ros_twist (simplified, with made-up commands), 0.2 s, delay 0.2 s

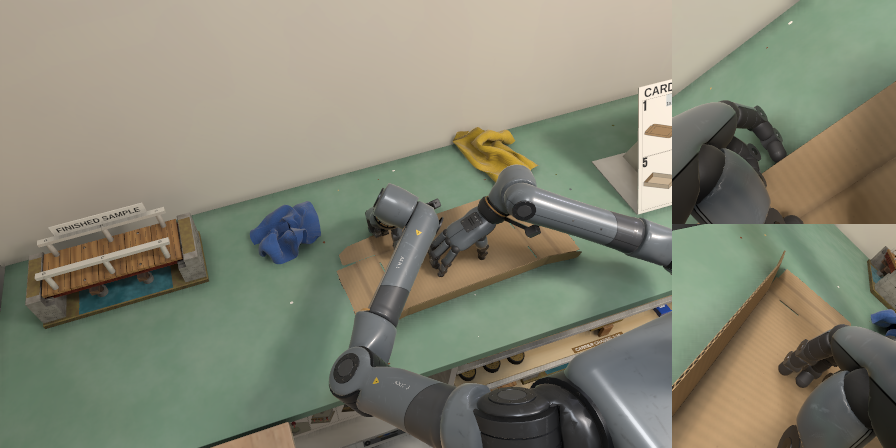R 517 -2 16, 2 2 -100, 8 100 2, 89, tips 17 -7 124, 28 99 125, 6 99 124, -17 99 121. L 641 112 16, -18 -4 -98, -98 4 18, 29, tips 17 -15 108, 27 -77 109, 6 -44 75, -13 -40 66. Camera -50 464 1027, 60 -19 -77, -38 -92 -7

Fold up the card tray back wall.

right_twist: {linear: {x: 0.000, y: 0.000, z: 0.000}, angular: {x: 0.00, y: 0.00, z: 0.00}}
right_gripper: {position: 0.074}
right_thumb: {thumb_x: 0.000, thumb_y: 0.000, thumb_z: 0.000}
right_index: {index_x: 0.000, index_y: 0.000, index_z: 0.000}
right_middle: {middle_x: 0.000, middle_y: 0.000, middle_z: 0.000}
right_ring: {ring_x: 0.000, ring_y: 0.000, ring_z: 0.000}
left_twist: {linear: {x: -0.007, y: 0.000, z: -0.001}, angular: {x: 0.00, y: 0.00, z: 0.00}}
left_gripper: {position: 0.029}
left_thumb: {thumb_x: 0.000, thumb_y: 0.000, thumb_z: 0.000}
left_index: {index_x: 0.000, index_y: 0.000, index_z: 0.000}
left_middle: {middle_x: 0.000, middle_y: 0.000, middle_z: 0.000}
left_ring: {ring_x: 0.000, ring_y: 0.000, ring_z: 0.000}
